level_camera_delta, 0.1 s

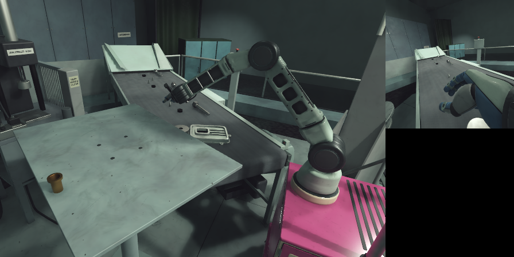R -127 459 1254, -67 65 36, 36 -14 92, 22, tips 13 22 105, 20 57 106, 5 57 106, -9 34 55, -18 33 50. Camera 1304, 3 45 89, 100 -6 0

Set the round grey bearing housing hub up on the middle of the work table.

R519514491509498486518t500491500i500508500m500509500r500500501l500500501
